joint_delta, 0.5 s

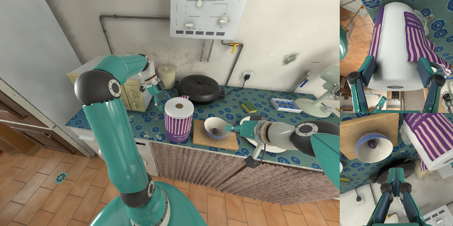R joints -38 26 93 15 41 -15, 452 150 259, 18 65 -74, -70 61 36, 0. L joints 48 3 90 14 83 -113, 343 455 215, 24 -43 -87, 88 48 1, 74. Torso joints 530. Camera 106 66 627, 39 57 -72, 83 -56 0

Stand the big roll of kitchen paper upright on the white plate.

R529552546832424027500 L620474610672476426522
